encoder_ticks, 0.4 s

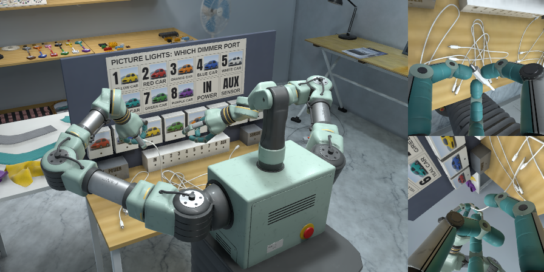R joints 108 43 -96 134 -146 61 113, 504 -34 258, 64 57 -51, -77 48 -43, 33, tips 0 28 103, 19 11 147, -19 11 147. L joints 98 42 -78 95 -105 88 -32, 570 124 230, 25 -47 -85, 40 -75 53, 14, tips 0 16 132, 12 -7 132, -13 -7 132. Torso joints 283. Base. Camera -626 583 924, 76 -45 -47, -51 -86 0
3280,2542,955,3568,387,2738,3330,33,0,28,103,19,11,147,-19,11,147,3158,2522,1157,3133,856,3048,1680,14,0,16,132,12,-7,132,-13,-7,132,283,0,0,2048

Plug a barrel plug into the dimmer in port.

3264,2492,975,3561,342,2760,3389,33,0,28,102,19,11,147,-19,11,147,3109,2495,1195,3042,962,3027,1442,0,0,13,131,12,-6,131,-12,-5,131,283,0,0,2048
